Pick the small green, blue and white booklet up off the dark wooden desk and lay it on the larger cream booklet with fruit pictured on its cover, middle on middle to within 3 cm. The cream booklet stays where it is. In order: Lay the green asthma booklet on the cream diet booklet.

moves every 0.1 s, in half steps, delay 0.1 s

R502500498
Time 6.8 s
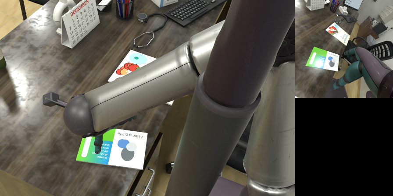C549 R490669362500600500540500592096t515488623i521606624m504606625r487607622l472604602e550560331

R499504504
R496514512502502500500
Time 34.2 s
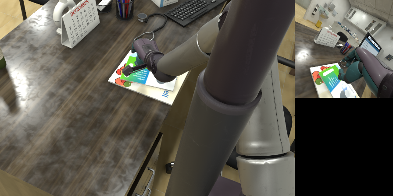C549 R506689455483588545469452582043t517517623i517583629m504566617r489549605l477539587e555585369

Rt499481498i503513497m500526502l496555505
Ri502510497m500510499r500518499
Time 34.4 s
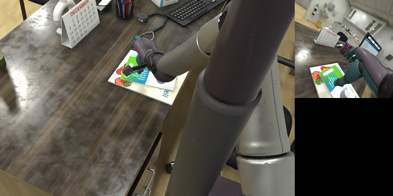C549 R506689455483588545469452582091t515493624i519598627m503601626r487595624l473587609e555585369

Ri502507498m501503500r500507499l500510495
hold
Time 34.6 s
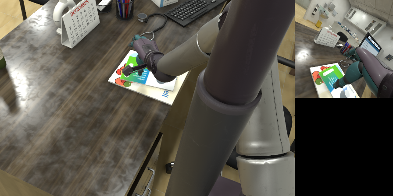C549 R506689455483588545469452582096t515489623i520601626m503606625r487604622l473599605e555585369

hold
hold
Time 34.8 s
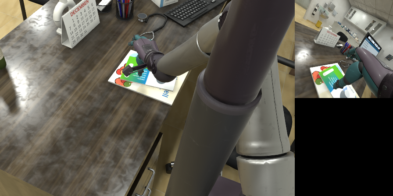C549 R506689455483588545469452582096t515488623i521605624m504606625r487606622l472604603e555585369

hold
hold
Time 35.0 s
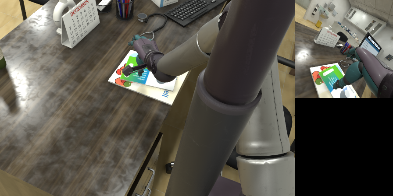C549 R506689455483588545469452582096t515488623i521605624m504606625r487607622l472605602e555585369

hold
hold
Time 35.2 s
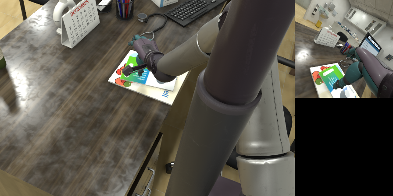C549 R506689455483588545469452582096t515488623i521605624m504606625r487607622l472605602e555585369

hold
hold
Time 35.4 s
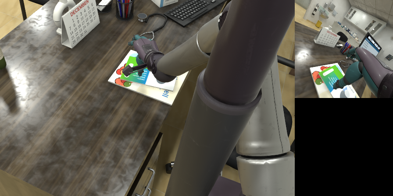C549 R506689455483588545469452582096t515488623i521606624m504606625r487607622l472605602e555585369

hold
hold
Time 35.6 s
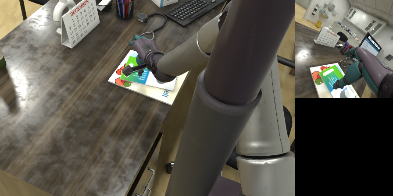C549 R506689455483588545469452582096t515488623i521606624m504606625r487607622l472605602e555585369

done
